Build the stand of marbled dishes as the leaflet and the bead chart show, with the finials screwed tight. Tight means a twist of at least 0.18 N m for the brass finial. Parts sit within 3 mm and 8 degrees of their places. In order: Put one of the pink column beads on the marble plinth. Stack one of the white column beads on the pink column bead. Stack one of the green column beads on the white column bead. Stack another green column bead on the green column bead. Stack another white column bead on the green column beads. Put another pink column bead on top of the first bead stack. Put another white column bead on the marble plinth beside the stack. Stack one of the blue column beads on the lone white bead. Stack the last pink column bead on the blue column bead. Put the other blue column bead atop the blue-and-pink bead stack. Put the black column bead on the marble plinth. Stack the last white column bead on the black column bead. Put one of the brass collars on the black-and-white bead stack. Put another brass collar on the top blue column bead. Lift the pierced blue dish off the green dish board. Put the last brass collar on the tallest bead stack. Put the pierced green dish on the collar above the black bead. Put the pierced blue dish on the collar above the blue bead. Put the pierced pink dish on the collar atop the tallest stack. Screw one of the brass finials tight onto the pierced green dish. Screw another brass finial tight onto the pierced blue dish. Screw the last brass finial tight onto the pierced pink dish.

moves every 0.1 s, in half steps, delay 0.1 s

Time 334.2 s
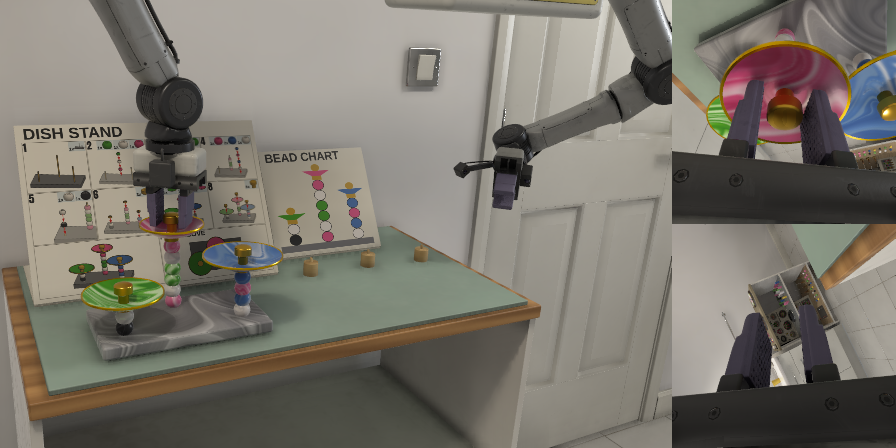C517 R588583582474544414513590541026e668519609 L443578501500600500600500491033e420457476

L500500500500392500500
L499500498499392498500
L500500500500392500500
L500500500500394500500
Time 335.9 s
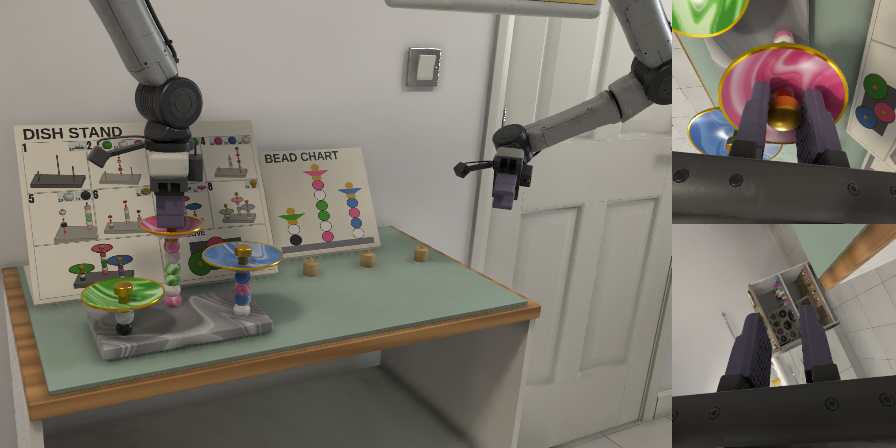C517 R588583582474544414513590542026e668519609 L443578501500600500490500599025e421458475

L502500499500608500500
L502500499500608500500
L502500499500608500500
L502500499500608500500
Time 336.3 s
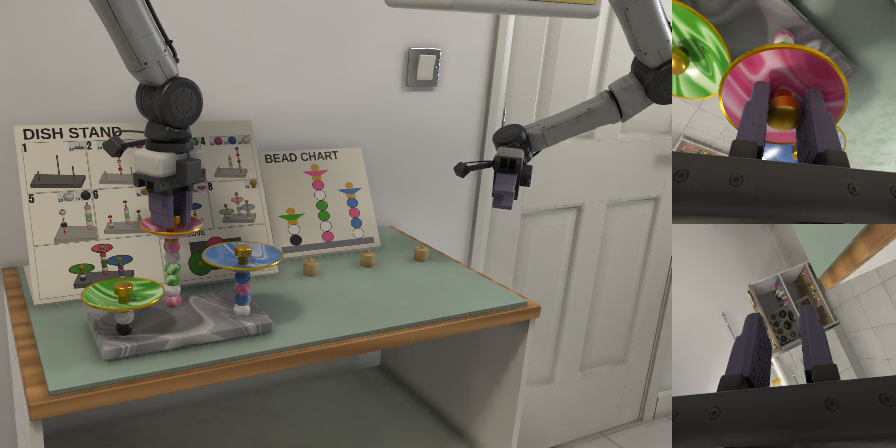C517 R588583582474544414513590542026e668519609 L443578501500600500562500578025e421458476

L502500499500608500500
L503500498500608500500
L503500498500606500500
L502500496499608498500
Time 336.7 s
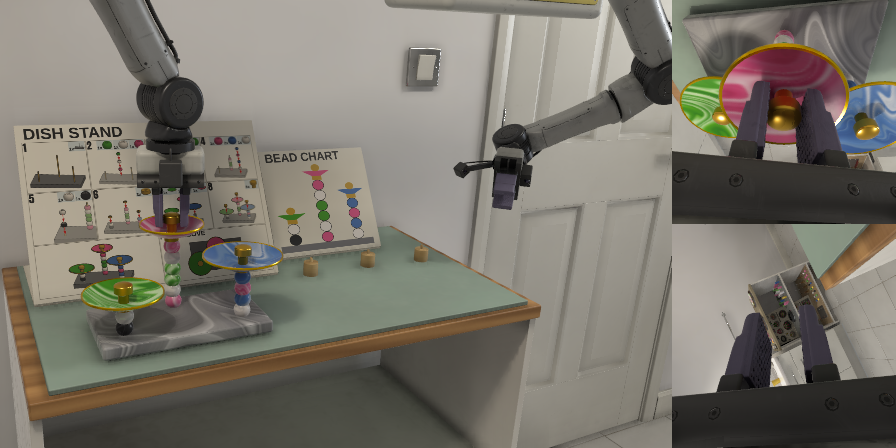C517 R587583582474544414513590542026e668519609 L443578501500600501599500512025e420458476

L502500496499608498500
L501500497500608500500
L501500497500608500500
L501500497498608501500
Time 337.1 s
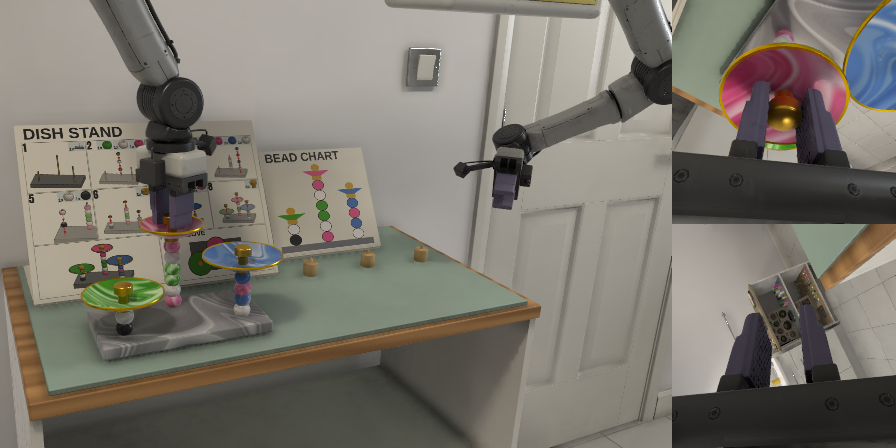C517 R588583582474544414513590542026e668519609 L443578502501600500579500439025e420457477

L501500497498606501500
L501500497500606500500
L501500497500608500500
L501500497500608500500
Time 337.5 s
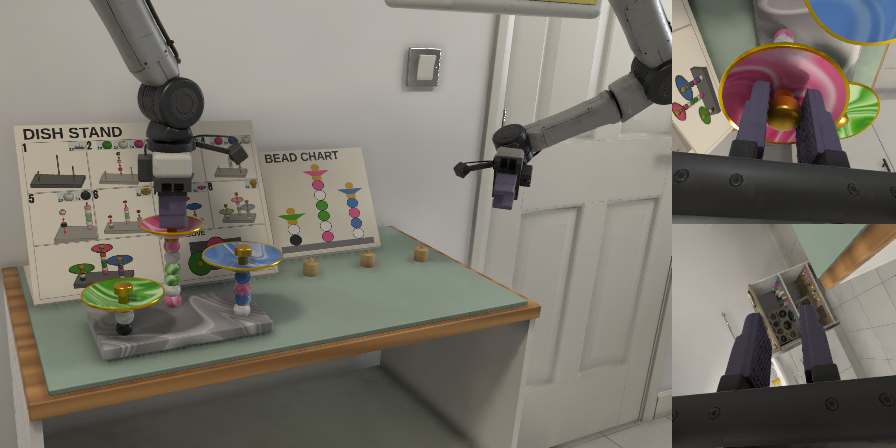C517 R588583582474544414513590542026e668519609 L443578502500600500515500401025e420458477

L499500498500608500500
L499500498500608500500
L499500498500608500500
L500502500500606500500
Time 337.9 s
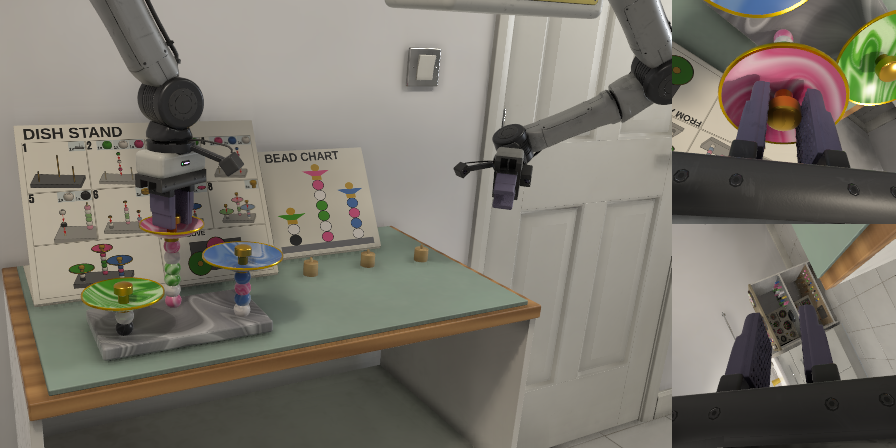C517 R588583582474544414513590542026e668519609 L444578501500600500441500419025e420457478

L500502500500608500500
L500502500500608500500
L500502500500608500500
L500502500500606500500
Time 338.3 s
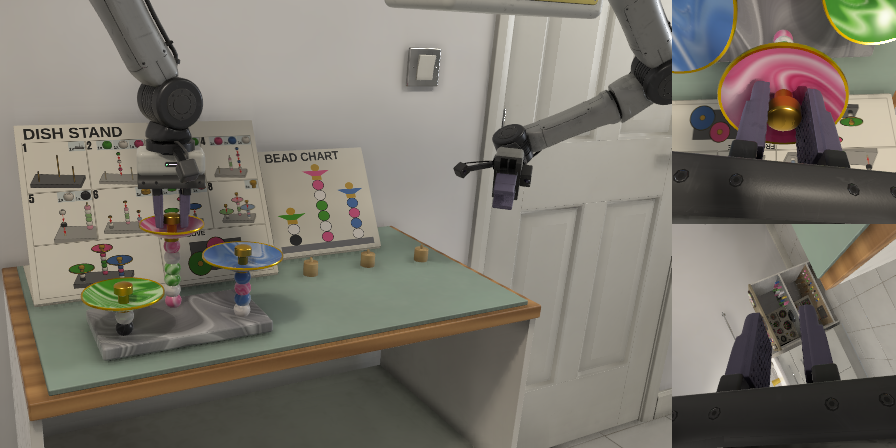C517 R587583582474544414513590542026e668519609 L443578501500600500401500484025e419457479

L500502500500600500514
L500502500500568500508
L500502500500532500500
hold
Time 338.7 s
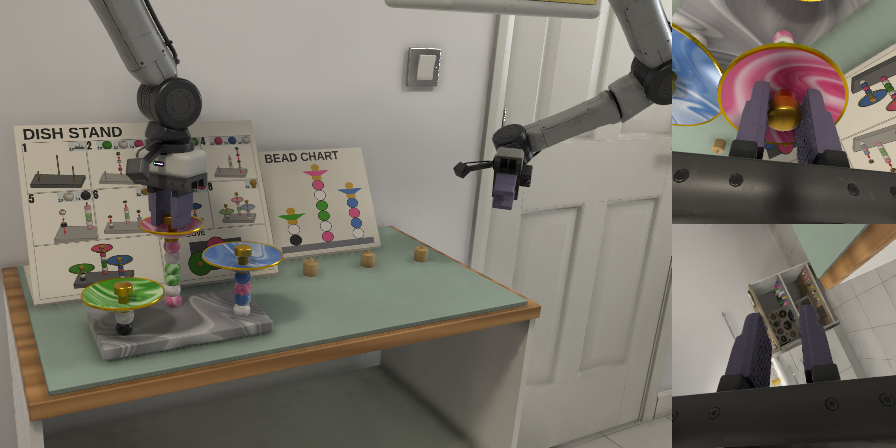C517 R587583582474544414513590541026e668519609 L443578501500600500409500541025e419457480

L501502502500502500500
hold
hold
hold
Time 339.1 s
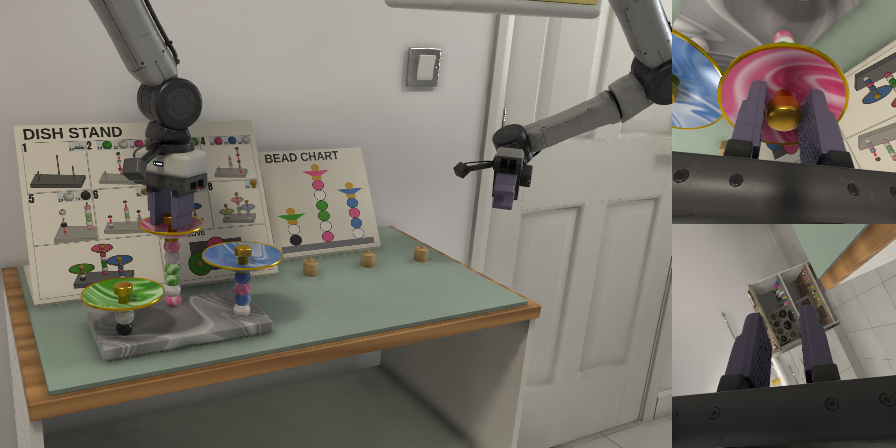C517 R588583582474544414513590541026e668519609 L443578501500600500410500544033e419457480

hold
L500498500500456500500
L500498500500412500500
L500500500500392500500
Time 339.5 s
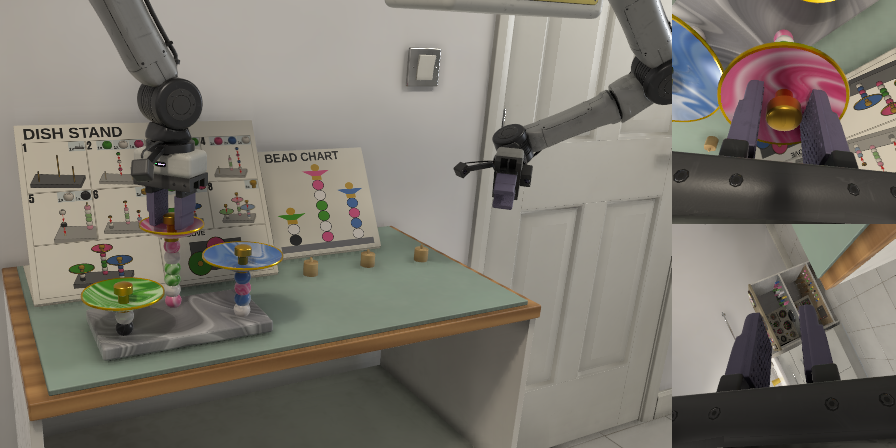C517 R588583582474544414513590541026e668519609 L443578501500600500403500524033e419457480

L500502500500392500500
L500500500500394500500
L500500500500392500500
L502500499500392500500
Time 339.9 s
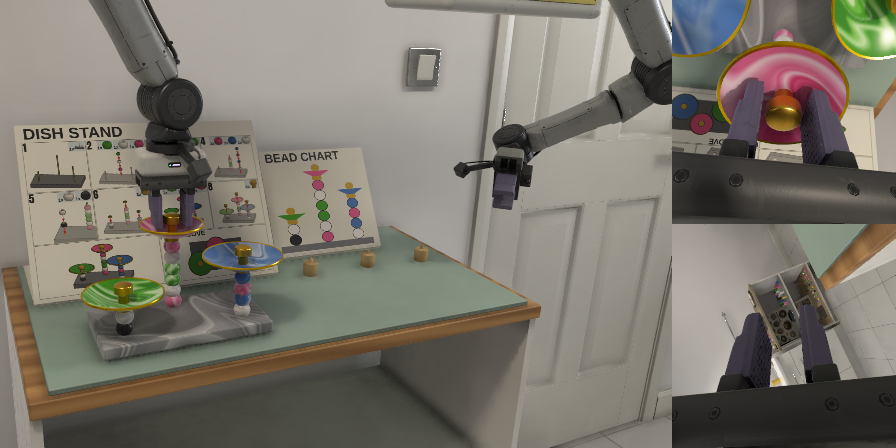C517 R588583582474544414513590541026e668519609 L443578501500600500414500449033e419457479

L501500497500392500500
L500500500500392500500
L498500501500392500500
L500500500500392500500
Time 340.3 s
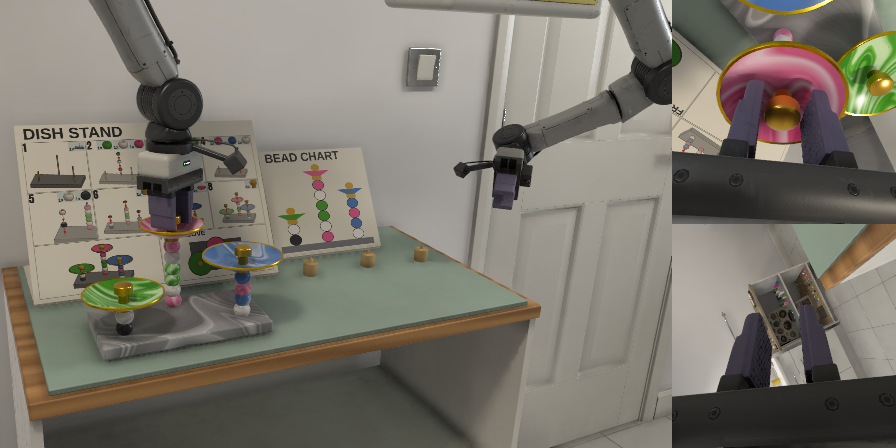C517 R588583582474544414513590541026e668519609 L443579501500600500474500403033e420457478

L500500500500394500500
L500500500500392500500
L500500500500392500500
L500500500500392500500
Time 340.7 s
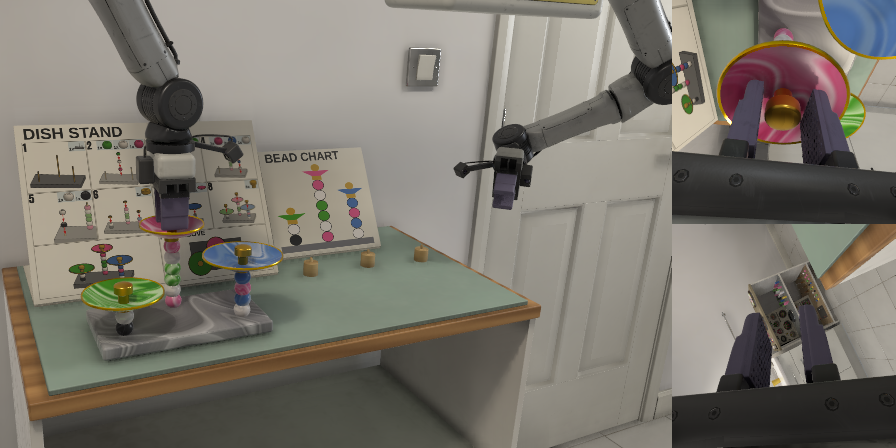C517 R588583582474544414513590541026e668519609 L443578501500600500550500413033e420458477

L501500502500392500500
L502498499499392498500
L500498500500392500500
L500500500500392500500
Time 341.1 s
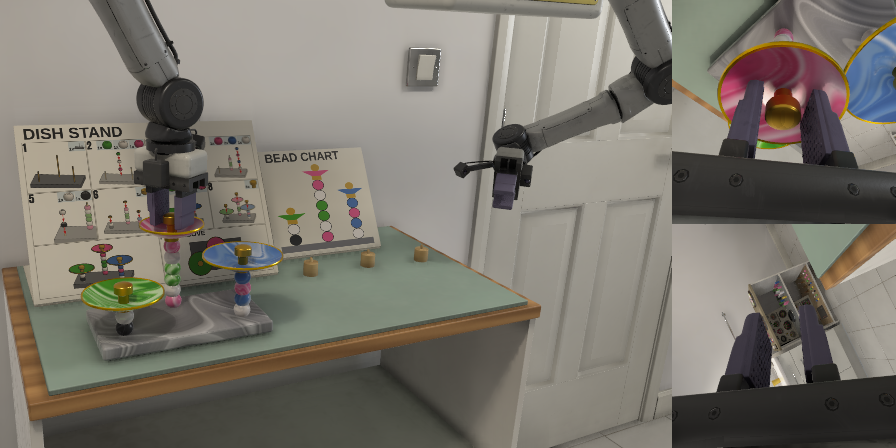C517 R588583582474544414513590542026e668519609 L443578501501600500596499473033e420458477

L500502500500392500500
L502500499500392500500
L502500499500394500500
L500500500500394500500
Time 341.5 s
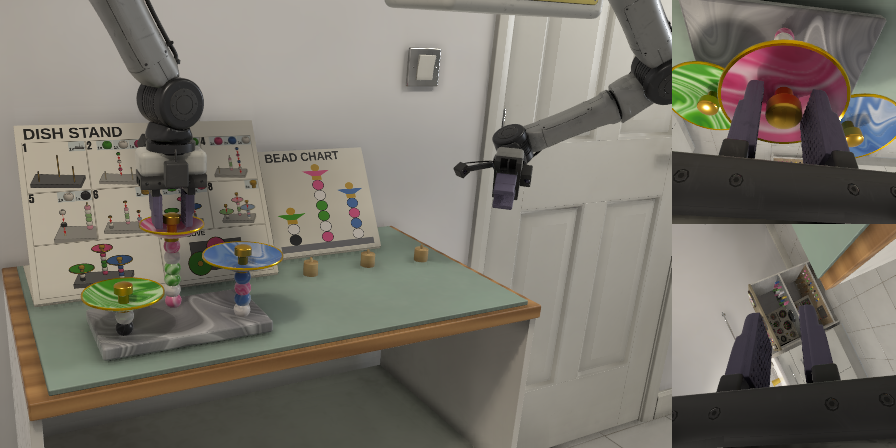C517 R588583582474544414513590541026e668519609 L443578501500600500588500548033e421458476

L500500500500392500500
L500500500500392500500
L500500500500392500500
L500500500500392500500
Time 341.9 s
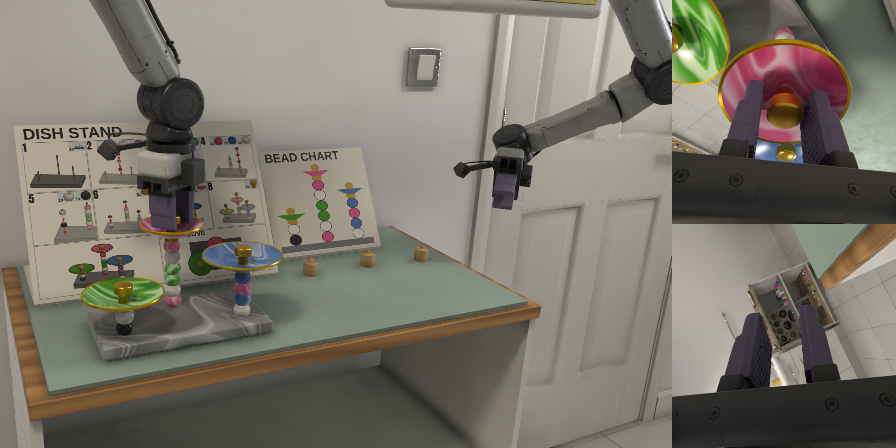C517 R588583582474544414513590541026e668519609 L443578501500600500529500596033e421458476

L500500500500398500467
L501500502500432500500
L501500502500470500500
L500500500500492500500
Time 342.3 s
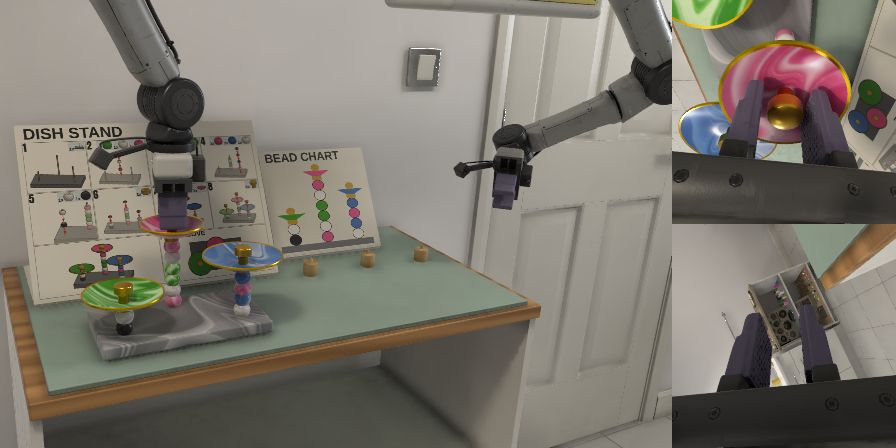C517 R588583582474544414513590542026e668519609 L444578501500600500471500596033e421458475

hold
hold
hold
L501500497500500500500
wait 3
L501500497500544500500
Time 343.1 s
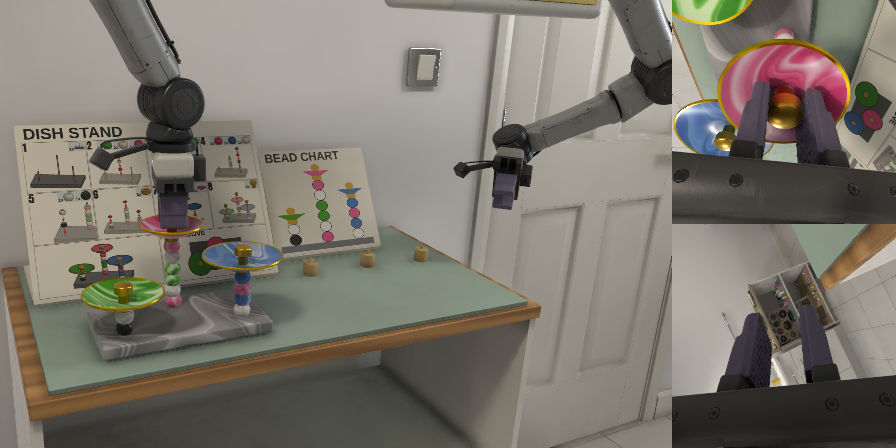C517 R588583582474544414513590542026e668519609 L444578501500600500469500595025e421458475

L501500497500586500500
L501500497500608500500
L500500496500608500500
L500500496500608500500
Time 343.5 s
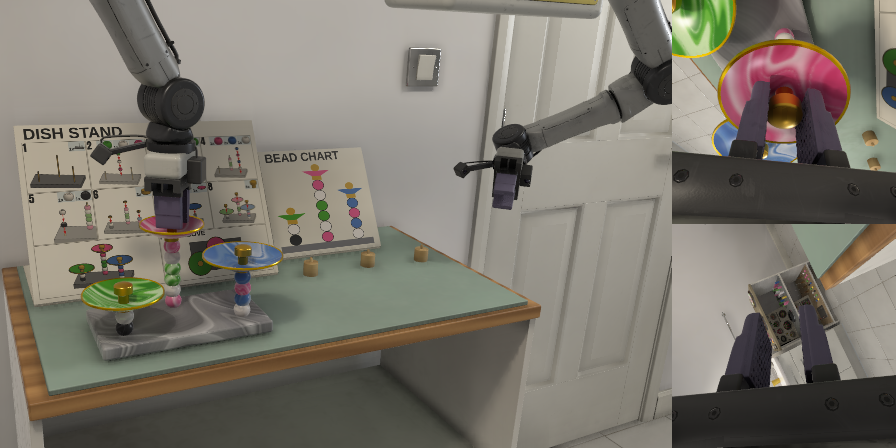C517 R588583582474544414513590542026e668519609 L443578501500600500517500599025e421458476

L498500497500608500500
L498500497500610500500
L498500497500610500500
L498500497500608500500
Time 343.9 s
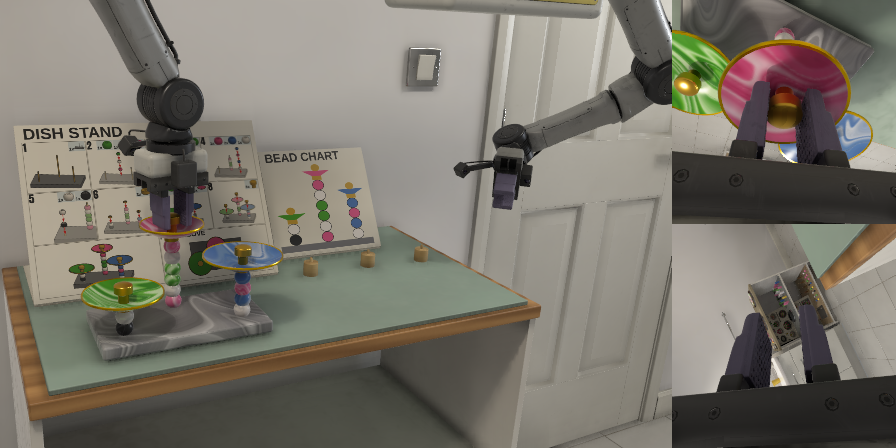C517 R588583582474544414513590542026e668519609 L443578501500600501581500558025e421458476

L498500497500608500500
L498500497500608500500
L496500498500608500500
L496500498498608501500
